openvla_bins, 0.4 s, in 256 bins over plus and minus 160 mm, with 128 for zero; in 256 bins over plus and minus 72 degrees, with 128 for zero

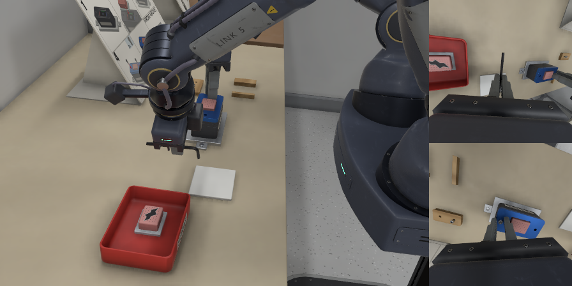R -7 -118 1004, -6 84 55, 24 54 -80, 15. L -65 5 778, -1 53 85, 13 -84 53, 4. Base. Camera 521, 6 -84 -54

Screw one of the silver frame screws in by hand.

128 128 128 128 128 128 17 128 128 128 128 128 128 0 128 128 128
